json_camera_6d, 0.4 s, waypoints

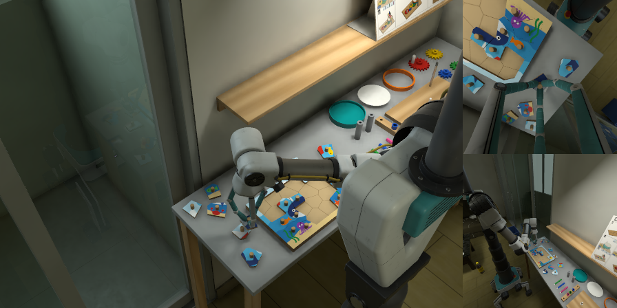R 49 181 1461, 3 67 74, -75 51 -43, 7, tips 0 -10 199, 9 5 199, -8 5 199. Base. Camera 1262, -4 -68 -73
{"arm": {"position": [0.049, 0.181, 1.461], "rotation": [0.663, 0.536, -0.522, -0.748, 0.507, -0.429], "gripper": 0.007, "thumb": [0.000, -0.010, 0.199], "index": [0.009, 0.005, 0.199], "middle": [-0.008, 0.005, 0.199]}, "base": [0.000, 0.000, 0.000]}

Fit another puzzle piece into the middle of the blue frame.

{"arm": {"position": [0.120, 0.158, 1.479], "rotation": [0.999, -0.040, -0.011, 0.022, 0.732, -0.681], "gripper": 0.000, "thumb": [0.000, 0.000, 0.196], "index": [-0.004, -0.003, 0.194], "middle": [0.005, -0.003, 0.194]}, "base": [0.000, 0.000, 0.000]}
